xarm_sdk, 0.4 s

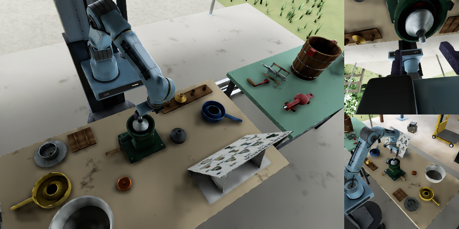R 551 61 268, -30 -3 -95, 11 -99 -1, 72. Base. Camera 1032 -191 973, -48 36 -80, 50 86 9
arm.set_servo_cartesian([550.9, 61.2, 268.2, -179.6, 17.2, 6.5])
arm.set_gripper_position(849)
base.move(0.0, 0.0, 0.0)

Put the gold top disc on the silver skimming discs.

arm.set_servo_cartesian([502.1, 138.3, 249.7, -179.8, 12.6, 26.4])
arm.set_gripper_position(449)
